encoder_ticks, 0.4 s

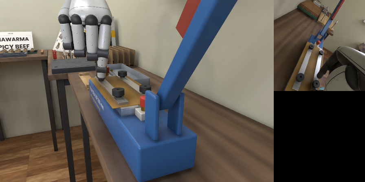R joints -13 4 92 -77 123 70, 518 -27 103, 0 0 -100, -18 -98 0, 18, tips 21 39 177, 21 95 178, 9 61 100, -14 57 91, -30 55 83. Torso joints 204. Base. Camera 411 -507 205, 37 88 -31, 92 -39 0
1898,2089,3095,1175,3451,2841,18,21,39,177,21,95,178,9,61,100,-14,57,91,-30,55,83,204,0,0,2048

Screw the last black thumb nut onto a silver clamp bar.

1891,2034,3150,1217,3329,2794,17,21,39,177,21,94,178,9,61,105,-14,57,94,-30,55,84,204,0,0,2048
